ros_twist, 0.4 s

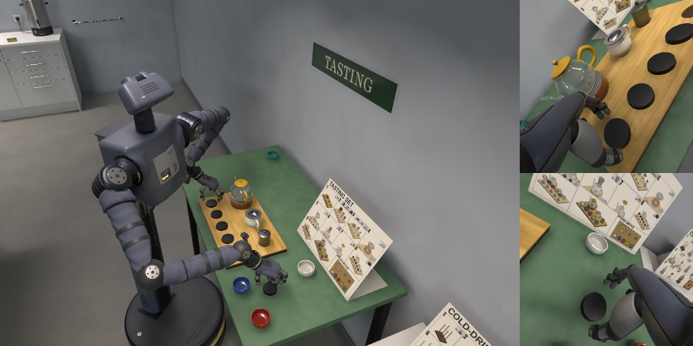R 576 -58 54, 0 0 -100, 85 52 0, 74, tips 15 2 124, 24 91 125, 6 91 125, -10 40 66, -21 39 59. L 110 291 56, 0 0 -100, -94 -35 0, 63, tips 15 -6 125, 24 -84 126, 6 -83 126, -10 -42 57, -22 -41 51. Base. Camera 919 -912 1186, -34 75 -56, 91 41 0

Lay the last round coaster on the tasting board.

right_twist: {linear: {x: 0.000, y: 0.000, z: -0.003}, angular: {x: 0.00, y: 0.00, z: 0.00}}
right_gripper: {position: 0.074}
right_thumb: {thumb_x: 0.000, thumb_y: 0.000, thumb_z: 0.000}
right_index: {index_x: 0.000, index_y: 0.000, index_z: 0.000}
right_middle: {middle_x: 0.000, middle_y: 0.000, middle_z: 0.000}
right_ring: {ring_x: 0.000, ring_y: 0.000, ring_z: 0.000}
right_little: {little_x: 0.000, little_y: 0.000, little_z: 0.000}
left_twist: {linear: {x: 0.000, y: 0.002, z: 0.004}, angular: {x: 0.00, y: 0.00, z: 0.00}}
left_gripper: {position: 0.070}
left_thumb: {thumb_x: 0.000, thumb_y: 0.002, thumb_z: 0.000}
left_index: {index_x: 0.000, index_y: -0.007, index_z: 0.000}
left_middle: {middle_x: 0.000, middle_y: -0.008, middle_z: 0.000}
left_ring: {ring_x: 0.000, ring_y: 0.005, ring_z: 0.013}
left_little: {little_x: 0.002, little_y: 0.003, little_z: 0.017}
cmd_vel: {linear: {x: 0.000, y: 0.000}, angular: {z: 0.000}}
